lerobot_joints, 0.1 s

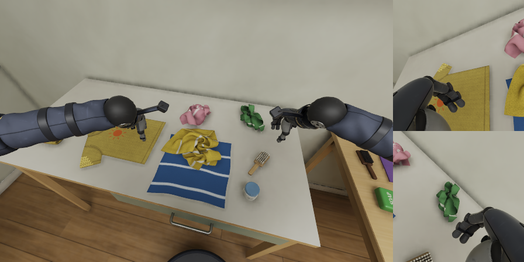R joints 61 67 -67 119 48 -70 59, 524 -294 192, 0 1 -100, 100 -9 0, 43, tips 15 18 124, 24 76 125, 6 76 125, -10 40 66, -22 39 60. L joints 80 49 -90 118 44 -85 89, 531 195 188, 0 0 -100, -96 -29 0, 43, tips 14 -18 124, 24 -76 126, 6 -76 125, -10 -40 66, -21 -39 60. Torso joints 783. Base. Head 0 49. Camera 127 0 652, 66 0 -75, 0 -100 0
{"right_j1.pos": 61.1, "right_j2.pos": 67.3, "right_j3.pos": -67.0, "right_j4.pos": 118.6, "right_j5.pos": 47.7, "right_j6.pos": -70.4, "right_j7.pos": 59.3, "right_grip.pos": 45, "right_thumb_x.pos": 14.8, "right_thumb_y.pos": 17.7, "right_thumb_z.pos": 124.4, "right_index_x.pos": 23.8, "right_index_y.pos": 75.8, "right_index_z.pos": 125.3, "right_middle_x.pos": 6.5, "right_middle_y.pos": 75.9, "right_middle_z.pos": 125.4, "right_ring_x.pos": -10.0, "right_ring_y.pos": 40.3, "right_ring_z.pos": 66.0, "right_little_x.pos": -21.7, "right_little_y.pos": 38.7, "right_little_z.pos": 59.7, "left_j1.pos": 80.0, "left_j2.pos": 49.2, "left_j3.pos": -89.6, "left_j4.pos": 117.9, "left_j5.pos": 43.8, "left_j6.pos": -84.8, "left_j7.pos": 88.7, "left_grip.pos": 44, "left_thumb_x.pos": 14.5, "left_thumb_y.pos": -18.1, "left_thumb_z.pos": 124.1, "left_index_x.pos": 23.8, "left_index_y.pos": -75.7, "left_index_z.pos": 125.6, "left_middle_x.pos": 6.5, "left_middle_y.pos": -75.9, "left_middle_z.pos": 125.2, "left_ring_x.pos": -9.7, "left_ring_y.pos": -40.1, "left_ring_z.pos": 65.8, "left_little_x.pos": -21.4, "left_little_y.pos": -39.3, "left_little_z.pos": 59.8, "t1.pos": 783.4, "forward.pos": 0.0, "left.pos": 0.0, "turn_left.pos": 0.0, "pan.pos": 0.0, "tilt.pos": 48.7}

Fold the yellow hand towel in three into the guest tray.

{"right_j1.pos": 61.3, "right_j2.pos": 63.8, "right_j3.pos": -67.3, "right_j4.pos": 117.6, "right_j5.pos": 45.9, "right_j6.pos": -72.5, "right_j7.pos": 61.1, "right_grip.pos": 45, "right_thumb_x.pos": 15.0, "right_thumb_y.pos": 17.4, "right_thumb_z.pos": 124.4, "right_index_x.pos": 23.7, "right_index_y.pos": 75.5, "right_index_z.pos": 125.2, "right_middle_x.pos": 6.4, "right_middle_y.pos": 75.6, "right_middle_z.pos": 125.3, "right_ring_x.pos": -10.1, "right_ring_y.pos": 40.3, "right_ring_z.pos": 65.5, "right_little_x.pos": -21.4, "right_little_y.pos": 38.6, "right_little_z.pos": 59.8, "left_j1.pos": 78.1, "left_j2.pos": 45.6, "left_j3.pos": -90.0, "left_j4.pos": 115.4, "left_j5.pos": 41.8, "left_j6.pos": -87.9, "left_j7.pos": 94.2, "left_grip.pos": 44, "left_thumb_x.pos": 14.6, "left_thumb_y.pos": -18.2, "left_thumb_z.pos": 124.1, "left_index_x.pos": 23.7, "left_index_y.pos": -75.4, "left_index_z.pos": 125.6, "left_middle_x.pos": 6.5, "left_middle_y.pos": -76.0, "left_middle_z.pos": 125.2, "left_ring_x.pos": -9.8, "left_ring_y.pos": -40.2, "left_ring_z.pos": 65.7, "left_little_x.pos": -21.2, "left_little_y.pos": -39.3, "left_little_z.pos": 60.0, "t1.pos": 783.4, "forward.pos": 0.0, "left.pos": 0.0, "turn_left.pos": 0.0, "pan.pos": 0.0, "tilt.pos": 48.7}
